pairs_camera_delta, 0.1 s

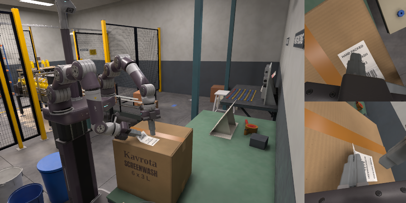R -75 177 978, 81 25 53, 55 -64 -53, 0. L 2 164 939, 12 99 6, -94 14 -32, 0. Base. Camera 806, -3 -96 -29

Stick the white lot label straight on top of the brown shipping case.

R: position x=-1 y=-1 z=+1 rotation rx=+0.1 ry=-0.1 rz=+0.2 | L: position x=-1 y=+17 z=+4 rotation rx=-0.6 ry=+0.1 rz=-0.1 | base forward=+0 left=+0 turn_left=+0.0
